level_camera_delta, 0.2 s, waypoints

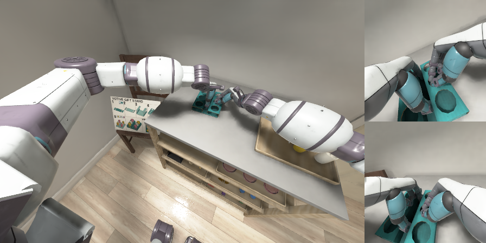R 207 499 542, -61 74 26, 40 0 92, 0, tips 23 49 153, 25 68 154, 9 55 93. L 170 513 556, 13 99 -6, -40 0 -92, 53, tips 20 -8 153, 21 -107 154, 9 -54 93. Base. Head 22 52. Camera 1376, 0 79 62, 100 0 0

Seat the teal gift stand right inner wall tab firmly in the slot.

R497509501500500500529t494476502i496525503m500500500 L501500500500500499499t505498500i502499500m500500500 B500500500 E499500
